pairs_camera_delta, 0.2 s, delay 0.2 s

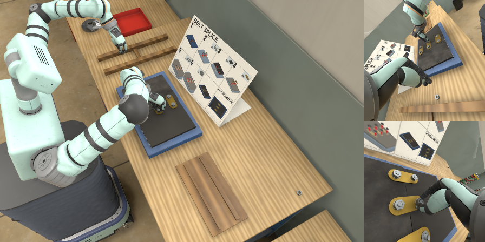R -101 -52 1207, -1 55 83, 94 28 -18, 6, tips 13 26 104, 14 51 105, 6 38 53. L -278 -315 1270, -2 55 83, -78 -53 34, 0, tips 11 -49 99, 17 -33 102, 4 -37 102. Base. Camera 1887, 0 -55 -83

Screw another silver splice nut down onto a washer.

R: position x=+0 y=+1 z=+0 rotation rx=-0.1 ry=+0.0 rz=-0.2 grip=+3 thumb thumb_x=+0 thumb_y=-3 thumb_z=+0 index index_x=+0 index_y=+3 index_z=+0 middle middle_x=+0 middle_y=+0 middle_z=+0 | L: position x=+0 y=+0 z=+0 thumb thumb_x=+3 thumb_y=+0 thumb_z=+0 index index_x=+0 index_y=+2 index_z=-1 middle middle_x=+0 middle_y=+0 middle_z=+0 | base forward=+0 left=+0 turn_left=+0.0
